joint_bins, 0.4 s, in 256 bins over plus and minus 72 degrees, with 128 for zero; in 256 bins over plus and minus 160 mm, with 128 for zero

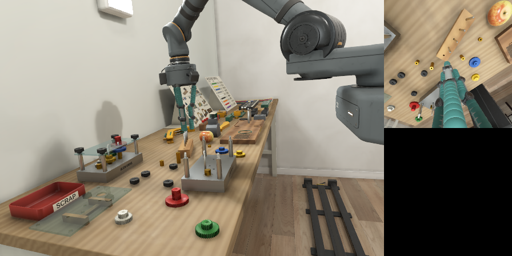R joints -8 31 37 92 -16 60 -40, 583 -133 909, -2 1 -100, 1 -100 -1, 19. Torso joints 742. Base. Camera 268 638 1062, 35 -92 -19, -94 -34 -8

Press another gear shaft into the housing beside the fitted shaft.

135 124 136 115 126 134 124 38 128 128 128 128
